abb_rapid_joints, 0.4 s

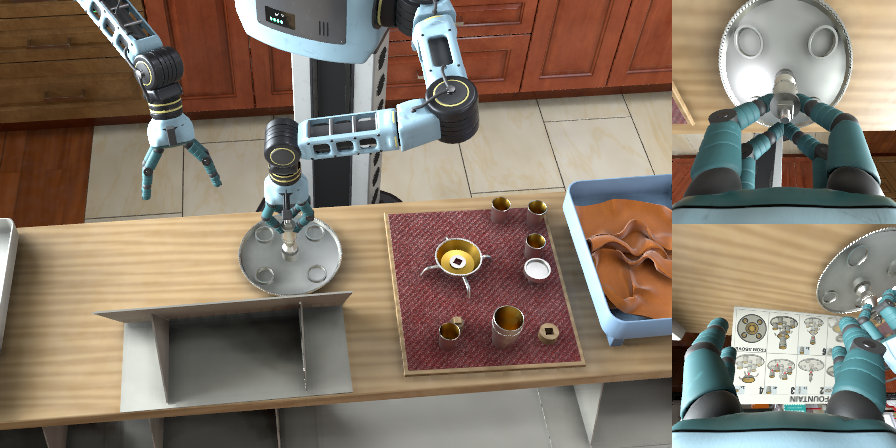R joints -58 142 58 111 93 -48 -54, 519 -80 206, 38 27 -88, -58 82 0, 112, tips 19 -66 131, 19 66 131, -19 66 131, -19 -66 131. L joints 89 35 -99 103 -93 81 2, 448 105 98, -1 1 -100, 40 -92 -1, 12, tips 19 15 130, 19 -13 130, -19 -5 130, -19 5 130. Torso joints 669. Base. Camera 1494 602 1525, -58 -22 -78, -36 93 0
T_ROB_R: MoveAbsJ [-57.7,141.9,57.8,111.1,93.2,-47.7,-53.8], vmax, fine, tool0;
T_ROB_R: g_MoveTo 111.7;
T_ROB_R: Set_thumb [18.6,-65.9,131.1];
T_ROB_R: Set_index [18.6,65.8,131.2];
T_ROB_R: Set_middle [-18.6,65.8,131.2];
T_ROB_R: Set_ring [-18.6,-65.8,131.2];
T_ROB_L: MoveAbsJ [89.2,35.3,-99.1,103.2,-92.6,81.5,1.9], vmax, fine, tool0;
T_ROB_L: g_MoveTo 11.8;
T_ROB_L: Set_thumb [18.7,14.9,130.1];
T_ROB_L: Set_index [18.6,-13.1,130.1];
T_ROB_L: Set_middle [-18.6,-4.8,130.0];
T_ROB_L: Set_ring [-18.6,4.9,130.0];
Set_torso [668.9];
Set_base [0.0,0.0,0.0];

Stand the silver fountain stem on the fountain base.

T_ROB_R: Set_thumb [18.6,-65.8,131.2];
T_ROB_R: Set_index [18.6,65.7,131.2];
T_ROB_R: Set_middle [-18.6,65.7,131.2];
T_ROB_R: Set_ring [-18.6,-65.7,131.2];
T_ROB_L: MoveAbsJ [88.7,35.1,-99.5,103.1,-93.2,81.0,2.1], vmax, fine, tool0;
T_ROB_L: g_MoveTo 0.0;
T_ROB_L: Set_thumb [18.7,-3.0,122.6];
T_ROB_L: Set_index [18.6,15.9,113.5];
T_ROB_L: Set_middle [-18.6,21.9,111.0];
T_ROB_L: Set_ring [-18.6,-22.0,111.0];
Set_base [-0.1,0.1,0.0];
